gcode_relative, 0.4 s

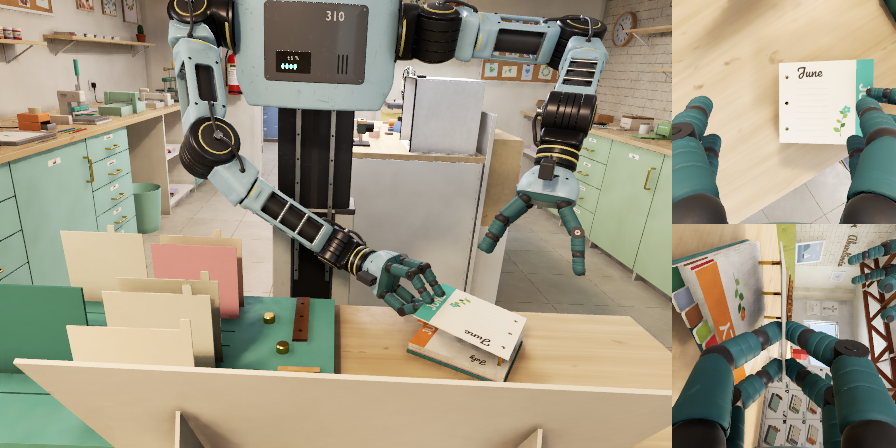R 369 220 70, 67 73 -11, 5 10 99, 0, tips 19 -6 130, 19 6 130, -19 5 131, -19 -6 130. L 426 348 180, 36 -23 -91, -54 -84 0, 112, tips 18 66 131, 19 -66 131, -19 -66 131, -19 66 131. Base. Camera 1062 40 441, -94 2 -33, 0 100 4

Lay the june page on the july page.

T1 G91 G1 X-0.1 Y0.3 Z-6.1
